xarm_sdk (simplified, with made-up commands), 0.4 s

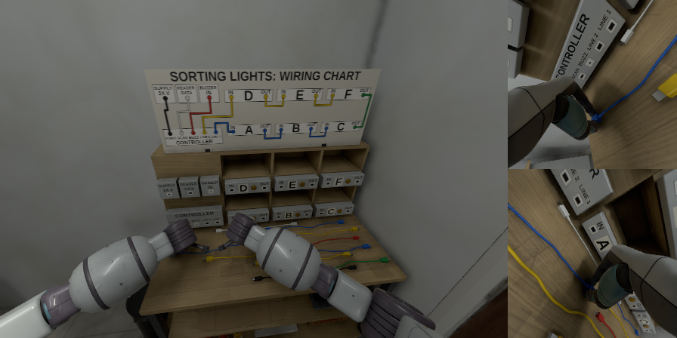R 732 -21 21, 9 -46 -88, 98 19 0, 0, tips 21 44 152, 24 74 155, 9 54 82. L 673 337 23, -7 47 -88, -99 -17 -1, 0, tips 21 -44 153, 25 -73 156, 9 -54 80. Base. Head 0 29. Camera 156 0 695, 88 0 -48, 0 -100 0
right.set_servo_cartesian([731.7, -20.8, 21.5, 179.7, 28.0, 100.7])
right.set_gripper_position(0)
right.move_thumb(20.9, 44.1, 152.4)
right.move_index(23.8, 74.0, 155.1)
right.move_middle(8.9, 54.1, 81.9)
left.set_servo_cartesian([673.4, 336.7, 22.7, -179.5, 28.2, -79.9])
left.set_gripper_position(0)
left.move_thumb(20.5, -43.6, 152.7)
left.move_index(25.5, -73.1, 155.7)
left.move_middle(8.9, -53.9, 79.9)
base.move(0.0, 0.0, 0.0)
head.move(-0.1, 28.7)

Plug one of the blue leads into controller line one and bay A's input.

right.set_servo_cartesian([732.7, -19.7, 32.6, 180.0, 28.0, 100.9])
right.move_thumb(23.9, 55.9, 148.4)
right.move_index(26.8, 59.7, 150.1)
right.move_middle(8.9, 56.2, 77.9)
left.set_servo_cartesian([672.3, 334.8, 33.1, -179.9, 28.1, -80.3])
left.set_gripper_position(2)
left.move_thumb(25.6, -57.6, 148.7)
left.move_index(27.0, -55.0, 149.8)
left.move_middle(8.8, -56.0, 78.3)
